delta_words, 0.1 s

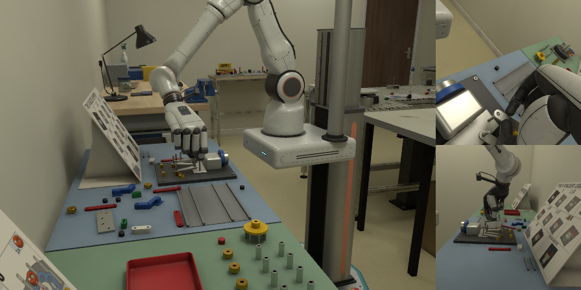R -86 383 1162, 0 100 0, 56 0 -83, 2, tips 25 49 155, 26 80 157, 9 64 89, -15 61 79, -31 59 73. Base. Camera 1264, -1 28 96, 100 2 0

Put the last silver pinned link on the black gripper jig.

R right 0 tipaway 0 close 2t502512495i502490495m500500500r500500500l501499500 B500500500
